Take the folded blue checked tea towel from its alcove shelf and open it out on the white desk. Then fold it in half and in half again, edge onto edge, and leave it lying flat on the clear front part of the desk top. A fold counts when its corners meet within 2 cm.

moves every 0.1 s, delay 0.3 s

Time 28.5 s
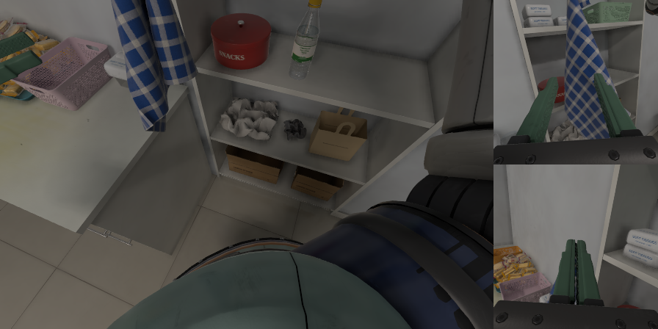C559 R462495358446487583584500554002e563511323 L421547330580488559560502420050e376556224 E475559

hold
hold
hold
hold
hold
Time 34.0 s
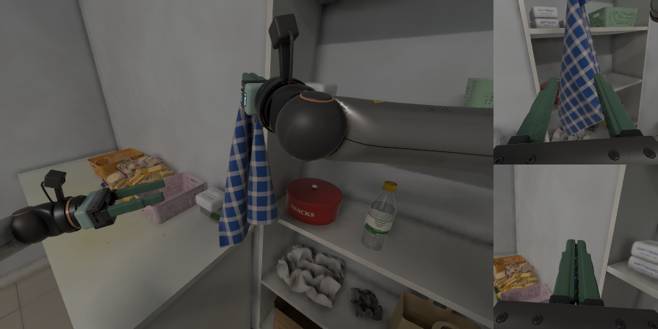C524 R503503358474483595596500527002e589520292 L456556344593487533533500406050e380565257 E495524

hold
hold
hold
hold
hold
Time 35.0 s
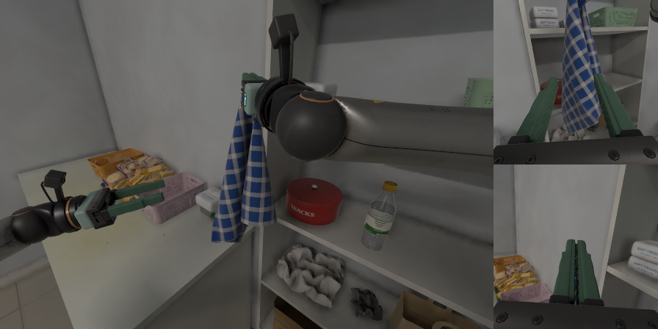C524 R503503358474483595596500527002e589520292 L456556344593487533533500406050e380565257 E495524

hold
hold
hold
hold
hold
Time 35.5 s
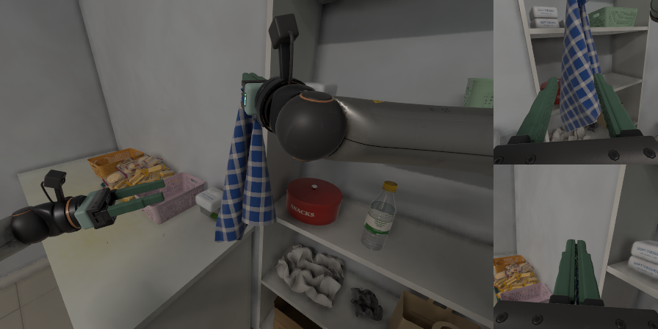C524 R503503358474483595596500527002e589520292 L456556344593487533533500406050e380565257 E495524

hold
hold
hold
hold
hold
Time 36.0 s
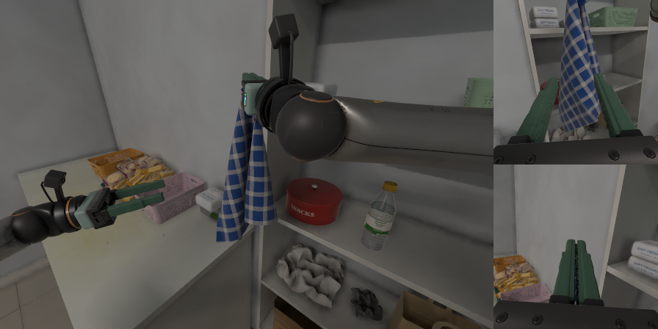C524 R503503358474483595596500527002e589520292 L456556344593487533533500406050e380565257 E495524

hold
hold
hold
hold
hold
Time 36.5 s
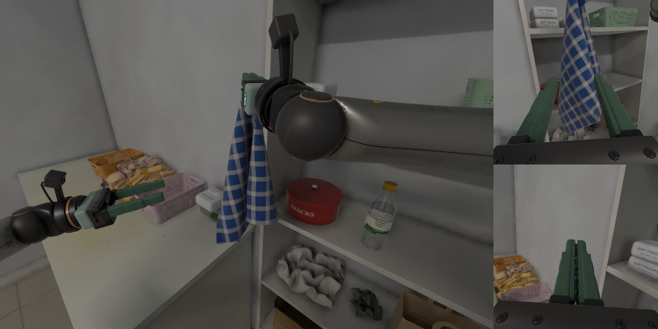C524 R503503358474483595596500527002e589520292 L456556344593487533533500406050e380565257 E495524

hold
hold
hold
hold
hold
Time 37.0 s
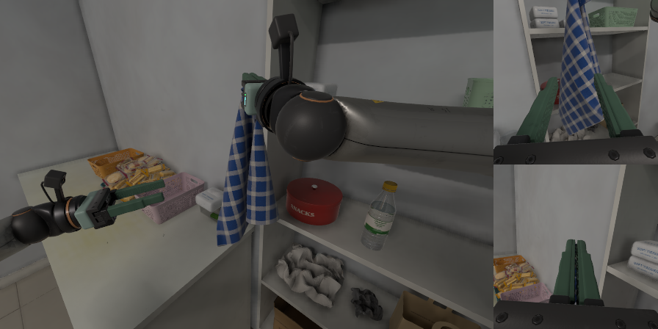C524 R503503358474483595596500527002e589520292 L456556344593487533533500406050e380565257 E495524

hold
hold
hold
hold
hold
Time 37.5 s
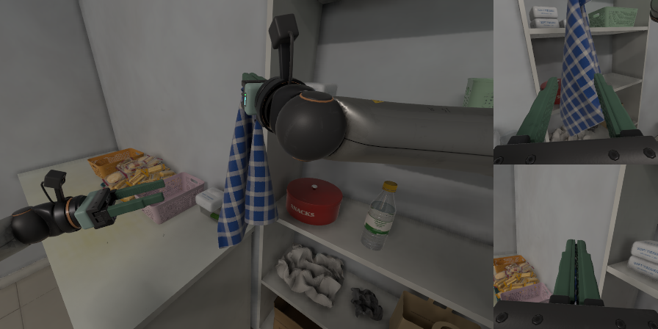C524 R503503358474483595596500527002e589520292 L456556344593487533533500406050e380565257 E495524

R500490500
R500480500
R500471499
R500466500
R500461500
R500462500e493484490
R500461500
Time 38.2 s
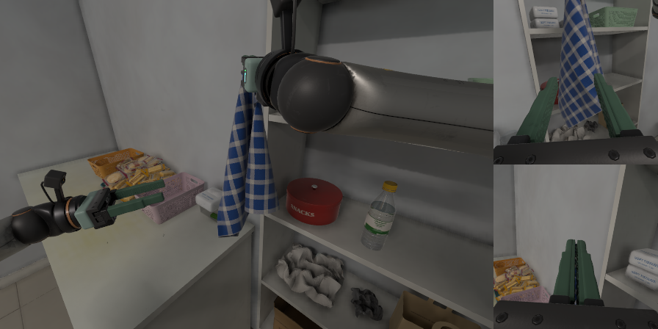C524 R503491358474483595596500527002e587516290 L456556344593487533533500406050e380565257 E495524

R500461500
R500461500
R501464500
R500471500
R500480501
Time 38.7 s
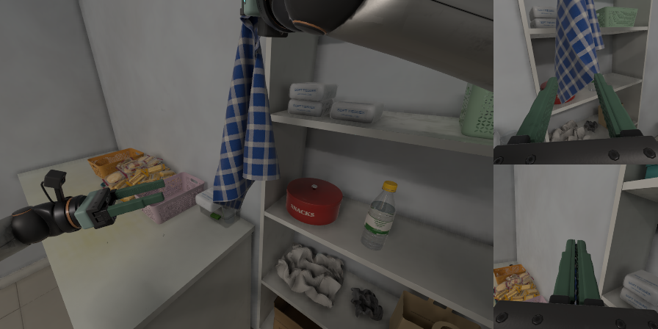C524 R502470358473483595596500527002e582508286 L456556344593487533533500406050e380565257 E495524

R500490501
hold
hold
R500500499
hold
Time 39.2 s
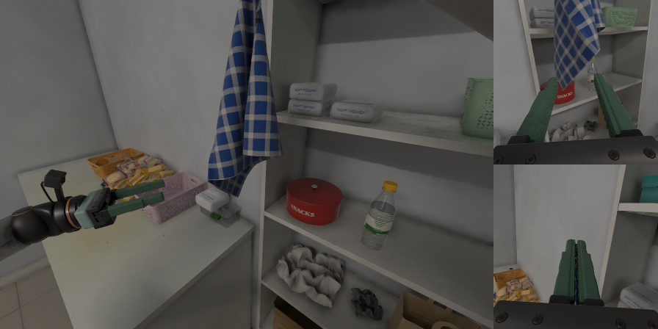C524 R502460358473483595596500527002e578505284 L456556344593487533533500406050e380565257 E495524

hold
hold
hold
hold
hold
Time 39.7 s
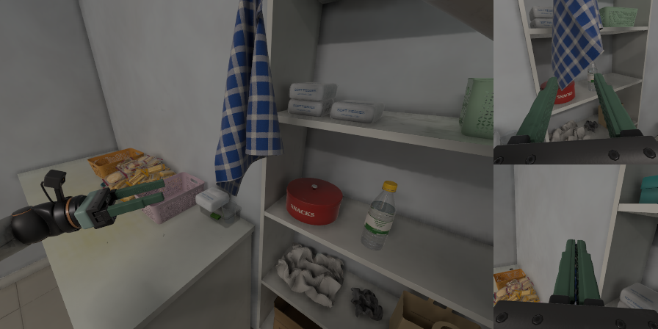C524 R502460358473483595596500527002e578505284 L456556344593487533533500406050e380565257 E495524

hold
L502503503499496501500
L503507506498492502500
L505512508498488504500
L506515510497485505500
L505516511496484505500
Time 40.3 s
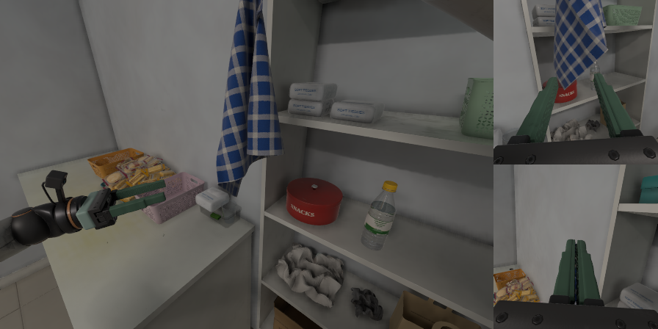C524 R502460358473483595596500527002e578505284 L457558345591488539539499408050e379565255 E495524

L505516510496484505500
L505516510497484505500
L505514509497483505500
L506515508496483505500
L507515506497484504500
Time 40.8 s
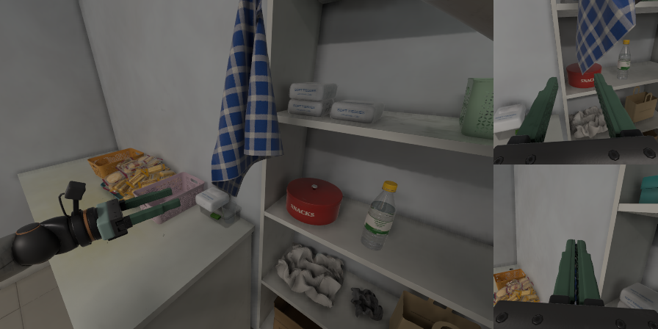C524 R502460358473483595596500527002e578505284 L460566351577499564564499423050e378565252 E495524

L509516505499484502500
L510516504501483501500e510526512
L510514503503482500500e514533514
L511514501503482499500e517530517
L511513500503483498500e521528519
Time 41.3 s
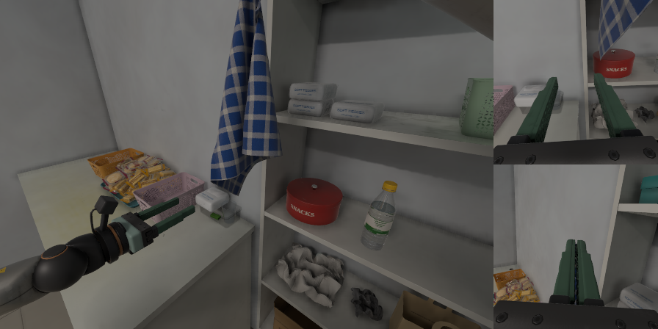C524 R502460358473483595596500527002e578505284 L465574355553505584585500447050e380569257 E495524

L512513500503483498500
L511513501503482499500
L511512502504483499500
L511509503507489498500
L512506503511495497500
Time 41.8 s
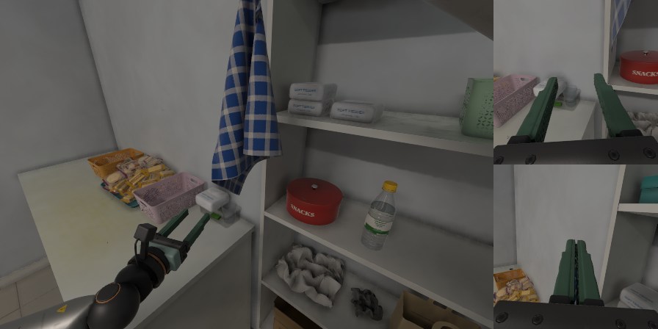C524 R502460358473483595596500527002e578505284 L471582355523499597597500477050e393586267 E495524

L511503503514499496500
L512502502516502496500
L512502503517504496500
L512501503517504496500
L512501503517504497500
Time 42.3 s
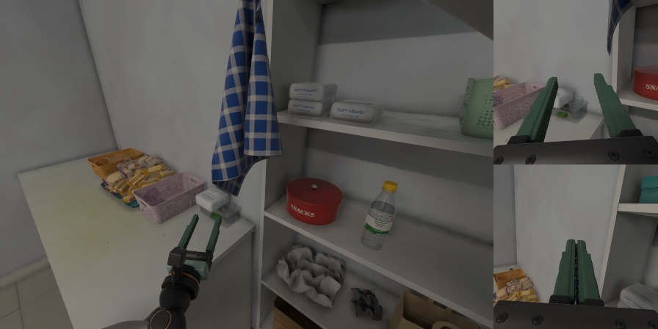C524 R502460358473483595596500527002e578505284 L477585357513477596599498486050e405598270 E495524

L512501504517503497500
L512500504517503496500
L513500503516504496500
L512500503516504496500
R500500500 L511501503517504497500
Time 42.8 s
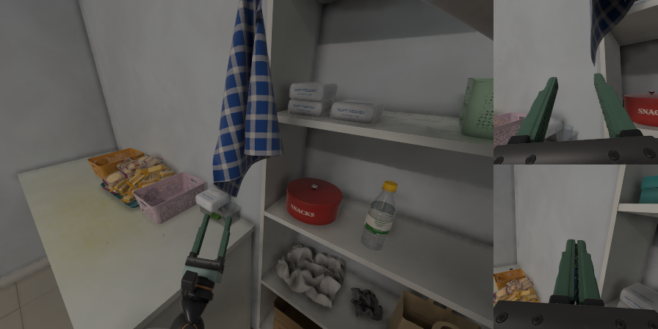C524 R502460358473483595596500527002e578505284 L483586360517447583598497479050e415604273 E495524

L511501503517504497500
L511501503516503496500
L509500502512502497500
L506501501508502498500
L502501501504501499500
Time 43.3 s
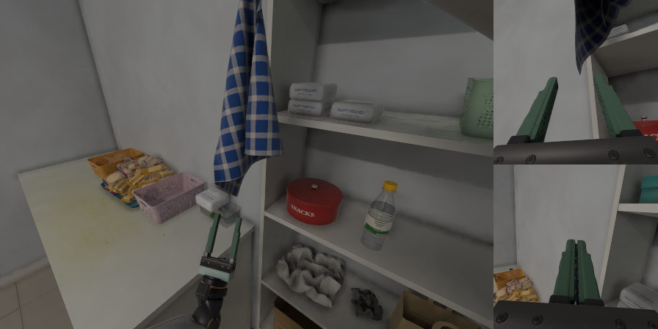C524 R503460358473483595596500527002e578505284 L489586362518423561596499471050e433605279 E495524

hold
hold
hold
hold
hold
hold
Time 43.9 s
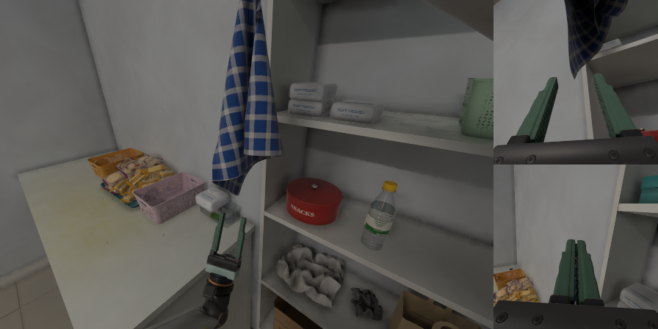C524 R502460358473483595596500527002e578505284 L491587362517418554595500469050e440604281 E495524

hold
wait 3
L500499501500500500486
L502495504500501500500
L504490509500503500500
L505484514500504500500
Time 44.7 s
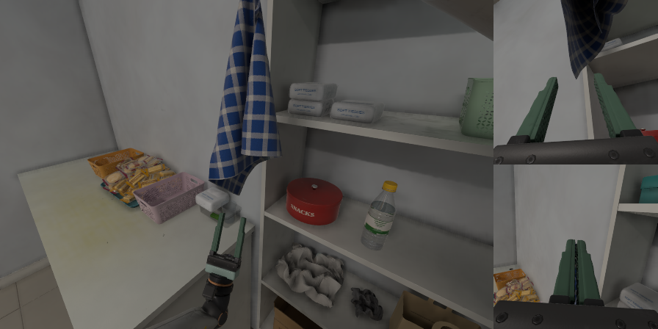C524 R503460358473483595596500527002e578505284 L491587362517418555595500469049e440604281 E495524

L506480517500505500500
L507479518500505500500
L507480517500505500500
L505484514500504500500
L504489509500503500500
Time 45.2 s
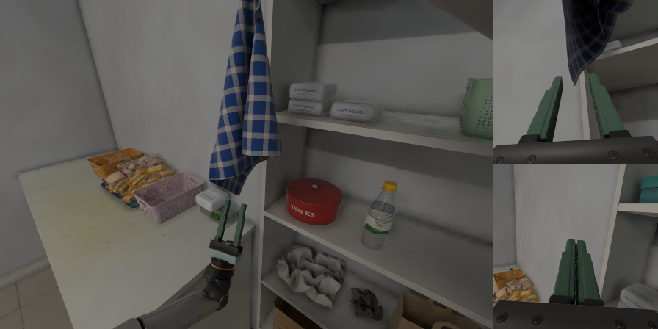C524 R502460358473483595596500527002e578505284 L494578370521418553593500462036e444598285 E495524

L502495505
hold
L500500500
hold
hold
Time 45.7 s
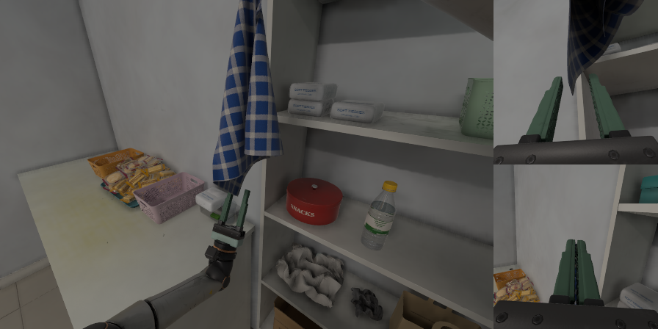C524 R502460358473483595596500527002e578505284 L495573374524418552591500458036e447595287 E495524

hold
hold
hold
hold
hold
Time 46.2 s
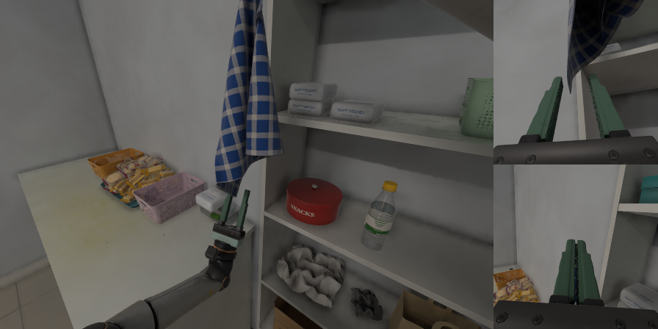C524 R502460358473483595596500527002e578505284 L495573374524418552591499458036e447595287 E495524

hold
hold
L495498496500500500486
L492497492
L494498494
hold
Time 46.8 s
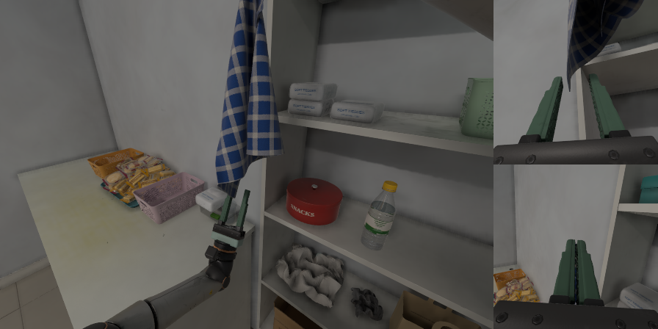C524 R503460358473483595596500527002e578505284 L495572373524418552591500458034e445595287 E495524

hold
hold
hold
hold
hold
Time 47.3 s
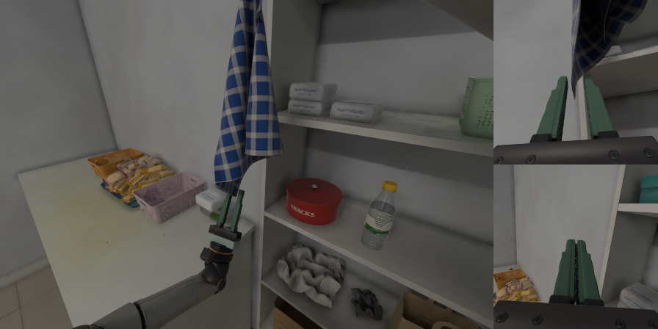C524 R502460358473483595596500527002e578505284 L493572372524418552591499458022e441595287 E495524

hold
L500500500500500500497
hold
L500500500500500500497
hold
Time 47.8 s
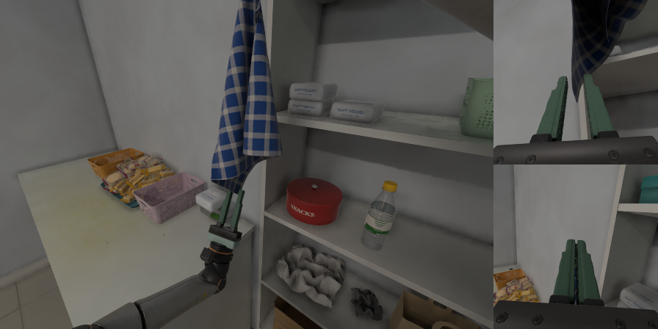C524 R503460358473483595596500527002e578505284 L493572372524418552591500458019e441595287 E495524

L500500500500500500497
hold
L500500499500500500497
hold
L499500500500500500497
